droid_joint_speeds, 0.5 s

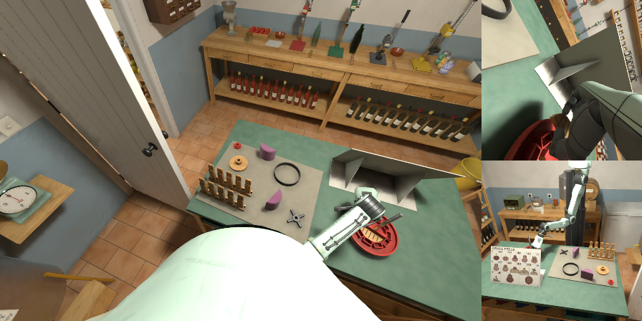R joints 56 18 86 6 -59 -46, 450 -534 89, -13 -41 -90, 94 -33 1, 19, tips 22 30 129, 23 81 131, 8 54 76, -13 52 68. Torso joints 793. Base. Camera 104 2 895, 59 2 -80, 3 -100 0

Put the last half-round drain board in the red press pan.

[0.15, 0.08, -0.20, -0.11, 0.13, 0.17, 0.97, 0.000, 0.000, 0.000, 0.000, 0.000, 0.000, 0.000, 0.000, 0.000, 0.000, 0.000, 0.000, 0.000, 0.000, 0.000, 0.000]
